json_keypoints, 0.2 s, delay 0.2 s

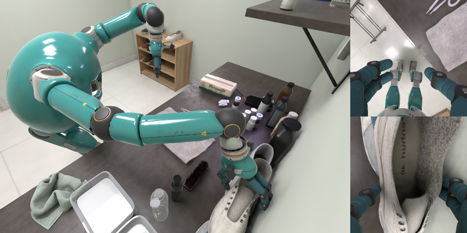R 711 -577 123, 32 -32 -89, 64 -62 45, 90, tips 0 -54 146, 12 53 146, -12 53 147. L 460 -2 199, -1 0 -100, 2 -100 0, 50, tips 0 34 146, 12 -33 147, -12 -33 147. Camera 493 -758 598, 6 73 -68, 100 -6 2
{"right": {"points": [672.9, -539.1, 230.3, 675.7, -542.9, 98.5, 746.0, -611.4, 147.6], "thumb": [0.0, -54.0, 145.9], "index": [11.5, 53.0, 146.4], "middle": [-11.5, 52.8, 146.6]}, "left": {"points": [460.4, -2.1, 319.3, 460.5, -37.2, 199.3, 458.9, 33.2, 199.4], "thumb": [0.0, 34.4, 145.7], "index": [11.5, -33.3, 147.0], "middle": [-11.5, -32.9, 147.0]}}

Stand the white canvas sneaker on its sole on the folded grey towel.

{"right": {"points": [672.8, -539.2, 223.4, 676.0, -543.3, 91.7, 745.6, -611.1, 140.4], "thumb": [0.0, -51.2, 145.8], "index": [11.5, 50.7, 146.4], "middle": [-11.5, 50.5, 146.6]}, "left": {"points": [460.5, -2.1, 319.3, 460.5, -37.2, 199.2, 458.9, 33.2, 199.3], "thumb": [0.0, 34.2, 145.7], "index": [11.5, -33.4, 147.0], "middle": [-11.5, -32.8, 147.1]}}
